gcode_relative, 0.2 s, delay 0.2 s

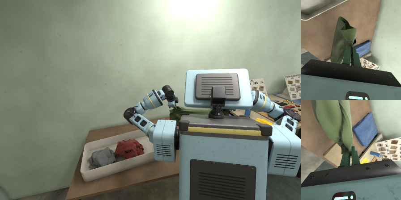R 478 -143 360, 56 10 -82, 82 0 57, 7. L 481 236 359, 47 -20 -86, 88 0 48, 4. Base. Camera -585 133 906, 88 25 -40, 24 -97 -9

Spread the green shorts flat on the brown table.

T1 G91 G1 X0.0 Y0.0 Z0.0 A0.0 B0.0 C0.0 S5.4
T2 G91 G1 X0.0 Y0.0 Z0.0 A0.0 B0.0 C0.0 S2.5
M100 (base) 0.0 -0.6 0.0
